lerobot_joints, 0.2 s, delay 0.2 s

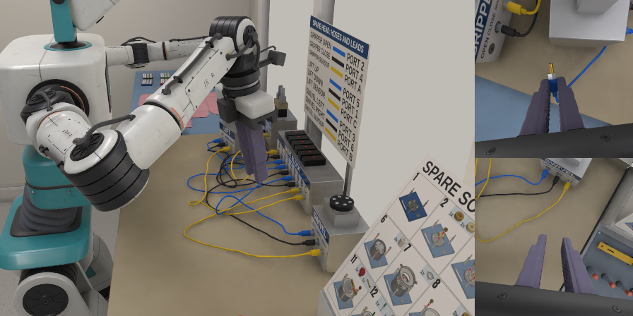R joints 107 74 -77 114 101 -105 28, 405 -350 1101, 19 4 -98, 24 -97 1, 23. L joints 72 56 -65 69 85 -91 -56, 546 412 914, 7 -16 -99, -92 -40 0, 12. Torso joints 367. Base. Camera 175 -1088 1497, 23 87 -43, 97 -25 1
{"right_j1.pos": 106.9, "right_j2.pos": 74.3, "right_j3.pos": -77.2, "right_j4.pos": 114.0, "right_j5.pos": 101.1, "right_j6.pos": -104.6, "right_j7.pos": 27.8, "right_grip.pos": 18, "left_j1.pos": 72.1, "left_j2.pos": 56.0, "left_j3.pos": -64.7, "left_j4.pos": 69.3, "left_j5.pos": 85.4, "left_j6.pos": -90.6, "left_j7.pos": -55.8, "left_grip.pos": 10, "t1.pos": 366.8, "forward.pos": 0.0, "left.pos": 0.0, "turn_left.pos": 0.0}

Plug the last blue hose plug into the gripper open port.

{"right_j1.pos": 107.0, "right_j2.pos": 74.3, "right_j3.pos": -77.2, "right_j4.pos": 113.9, "right_j5.pos": 101.1, "right_j6.pos": -104.7, "right_j7.pos": 27.8, "right_grip.pos": 18, "left_j1.pos": 75.1, "left_j2.pos": 52.0, "left_j3.pos": -67.0, "left_j4.pos": 62.3, "left_j5.pos": 82.9, "left_j6.pos": -88.0, "left_j7.pos": -40.7, "left_grip.pos": 0, "t1.pos": 366.3, "forward.pos": 0.0, "left.pos": 0.0, "turn_left.pos": 0.0}
